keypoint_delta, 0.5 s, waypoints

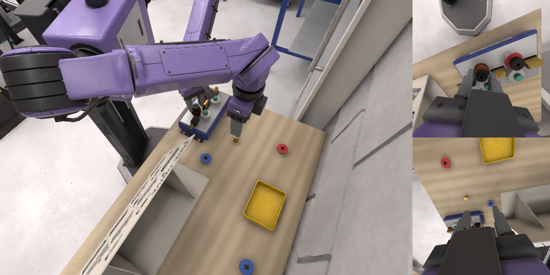R 84 485 338, 0 100 0, -48 0 -88, 51. L -52 631 524, 0 100 1, 87 0 49, 36. Base. Camera 1549, -2 85 52, 100 2 0

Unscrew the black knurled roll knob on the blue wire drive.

R500500500 L500499500491501434508500566 B500500500
